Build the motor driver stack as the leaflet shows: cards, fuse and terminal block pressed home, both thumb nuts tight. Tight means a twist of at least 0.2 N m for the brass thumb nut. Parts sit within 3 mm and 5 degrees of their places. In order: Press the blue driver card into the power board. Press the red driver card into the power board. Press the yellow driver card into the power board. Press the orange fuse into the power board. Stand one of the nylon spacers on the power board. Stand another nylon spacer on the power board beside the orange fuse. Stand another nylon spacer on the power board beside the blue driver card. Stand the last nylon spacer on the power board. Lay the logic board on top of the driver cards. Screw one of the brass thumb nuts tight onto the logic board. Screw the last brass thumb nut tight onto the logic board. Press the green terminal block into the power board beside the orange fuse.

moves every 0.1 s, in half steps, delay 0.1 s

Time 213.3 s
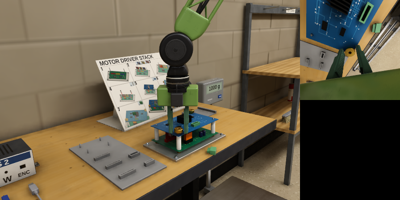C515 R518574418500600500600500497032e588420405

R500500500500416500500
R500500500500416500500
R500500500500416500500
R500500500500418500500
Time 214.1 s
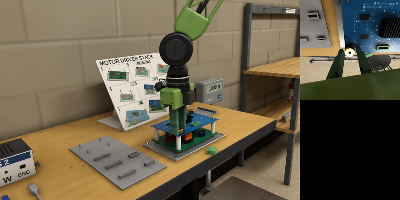C515 R518574418500600500559500581032e588421405

R500500500500500500500
hold
hold
hold
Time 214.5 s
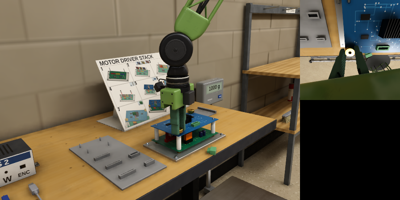C515 R517574418500600500558500581024e588421405

R500500500500522500500
R500500500500554500500
R500500500500576500500
R500500500500584500500
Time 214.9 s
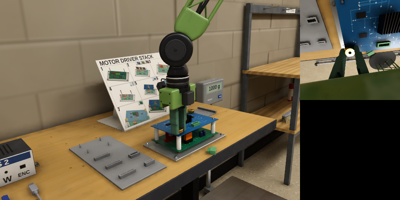C515 R517575418500600500577500564024e588421405

R500500500500584500500
R500500500500584500500
R500500500500584500500
R500500500500582500500
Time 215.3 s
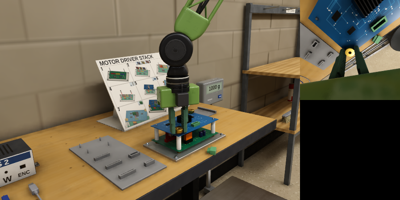C515 R517575418500600500600500506024e588421405

R500500500500582500500
R500500500500584500500
R500498500500584500500
R500498500500584500500
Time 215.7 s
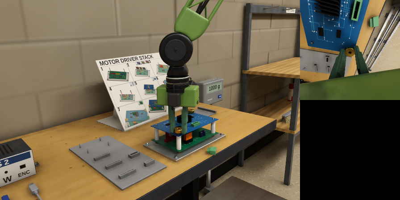C515 R517575418500600500585500448024e588421405

R500500500500584500500
R500500500500584500500
R500498500500584500500
R500498500500582500500
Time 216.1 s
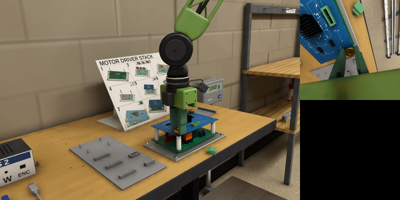C515 R517575418500600500539500408024e588421405

R500498500500582500500
R500498500500584500500
R500498500500584500500
R500498500500584500500
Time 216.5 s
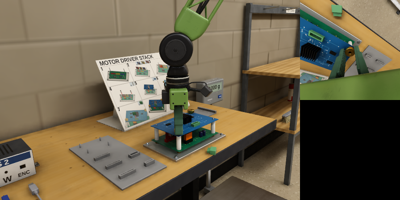C515 R517575418500600500479500402024e588421405

R500498500500584500500
R500498500500584500500
R500498500500584500500
R500498500500582500500
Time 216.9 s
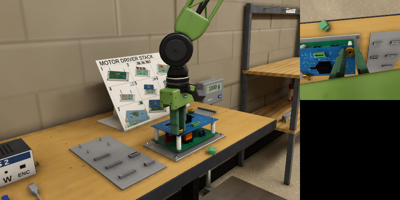C515 R517575418500600500426500433024e588421405

R500498500500582500500
R500498500500584500500
R500498500500584500500
R500498500500584500500
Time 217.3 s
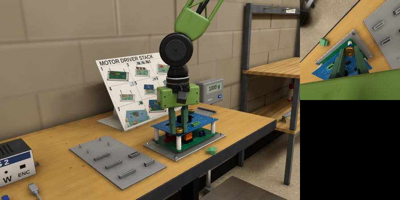C515 R517575418500600500401500488024e588421405

R500498500500584500500
R500498500500584500500
R500498500500582500500
R500498500500582500500
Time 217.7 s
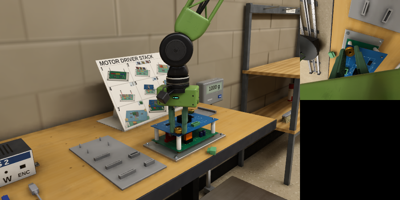C515 R517575418500600500412500548024e588421405

R500498500500584500500
R500498500500584500500
R500498500500584500500
R500498500500584500500
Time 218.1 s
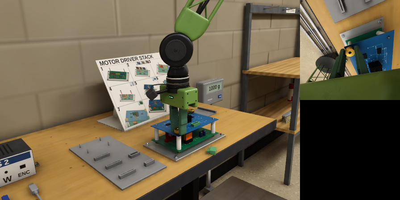C515 R517575418500600500456500590024e588421405

R500498500500574500500
R500498500500542500500
hold
hold
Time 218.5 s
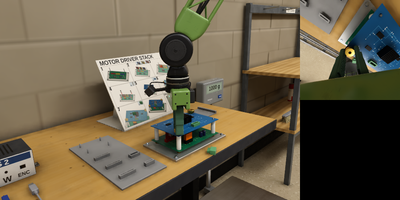C515 R517575418500600500497500600024e588421405

R500498500500500500500
hold
R500498500500500500510
R500498500500500500508
hold
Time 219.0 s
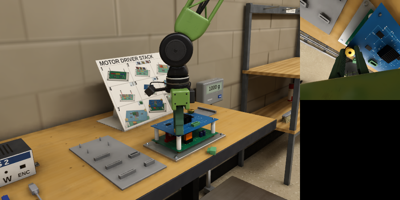C515 R517574418500600500497500600032e588421405

hold
R500502500500490500500
R500500500500460500500
R500500500500430500500
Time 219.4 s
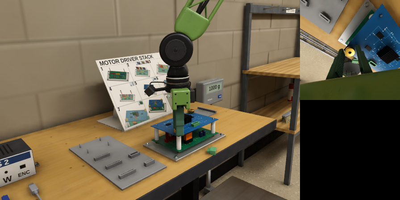C515 R517575418500600500484500599032e588421405

R500500500500418500500
R500500500500416500500
R500500500500416500500
R500500500500416500500
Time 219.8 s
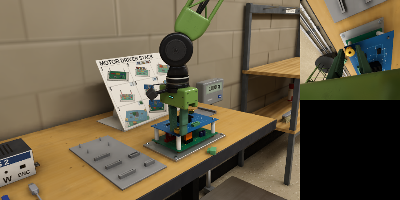C515 R517574418500600500430500572032e588421405

R500500500500418500500
R500500500500418500500
R500500500500416500500
R500500500500416500500
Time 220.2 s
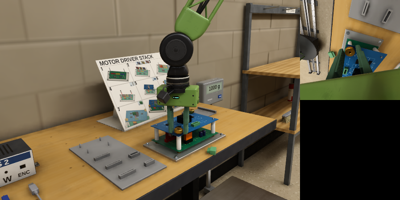C515 R517575418500600500402500518032e588421405

R500500500500416500500
R500500500500416500500
R500500500500418500500
R500500500500418500500
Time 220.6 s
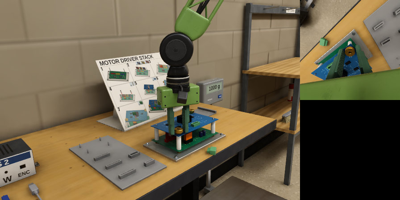C515 R517575418500600500409500458032e588421405

R500500500500416500500
R500500500500416500500
R500500500502416499500
R500500500502418499500
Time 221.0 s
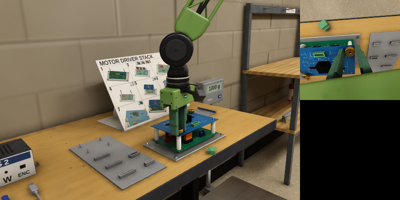C515 R517575418500600500451500413032e588421405

R500500500500418500500
R500500500500416500500
R500500500500416500500
R500500500500416500500
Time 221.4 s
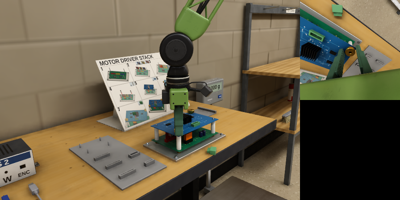C515 R517575418500600500510500401032e588421405

R500500500500418500500
R500500500500418500500
R500500500500416500500
R500500500500416500500
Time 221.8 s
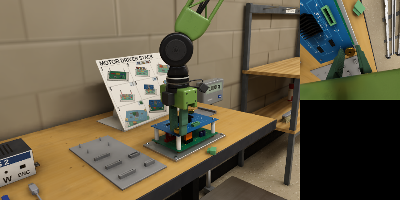C515 R517575418500600500566500425032e588421405

R500500500500416500500
R500500500500416500500
R500500500500418500500
R500500500500418500500
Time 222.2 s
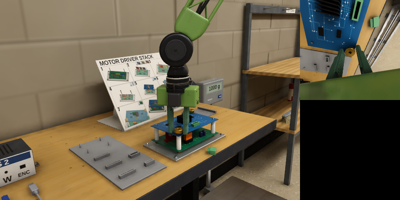C515 R517575418500600500597500477032e588421405

R500500500500416500500
R500500500500416500500
R500500500500416500500
R500500500500416500500
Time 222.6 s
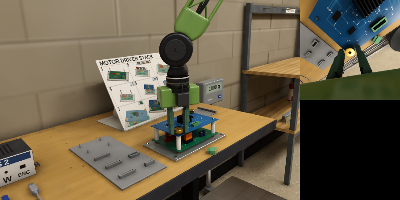C515 R517575418500600500593500538032e588421405

R500500500500418500500
R500500500500420500500
R500500500500444500500
R500500500500476500500
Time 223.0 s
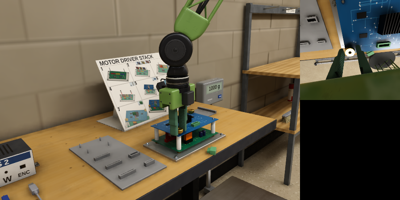C515 R517575418500600500560500580032e588421405

hold
R500500500500500500468
hold
hold
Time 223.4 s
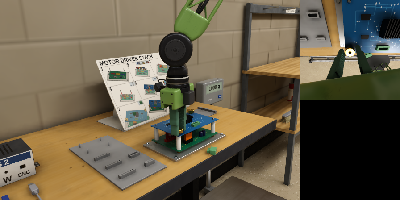C515 R518575418500600500558500581025e588421405

hold
R500500500500504500500
R500500500500528500500
R500500500500560500500
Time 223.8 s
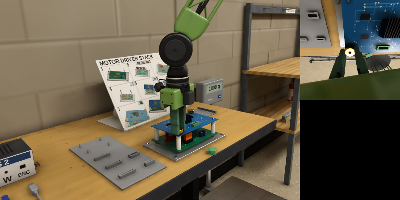C515 R518575418500600500565500576024e588421405

R500500500500580500500
R500500500500584500500
R500500500500582500500
R500500500500582500500
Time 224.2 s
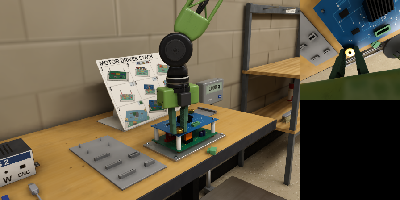C515 R518575418500600500596500527024e588421405

R500500500500584500500
R500500500500584500500
R500500500500584500500
R500500500500584500500
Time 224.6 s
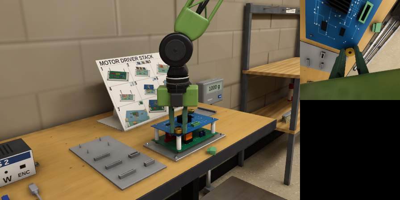C515 R517575418500600500594500466024e588421405

R500500500500584500500
R500500500502584499500
R500500500502582499500
R500500500500582500500
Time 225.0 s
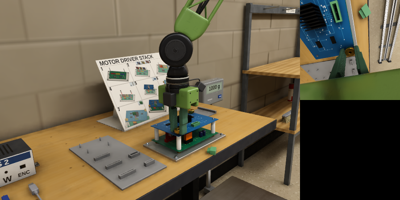C515 R517575418500600500557500418024e588421405

R500500500500584500500
R500500500500584500500
R500500500500584500500
R500500500500584500500
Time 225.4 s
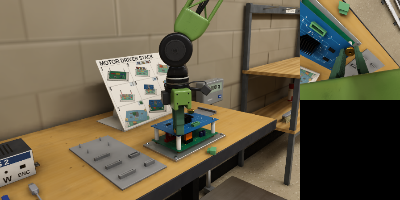C515 R517575418500600500498500400024e588421405

R500500500500584500500
R500500500500582500500
R500500500500582500500
R500500500500584500500
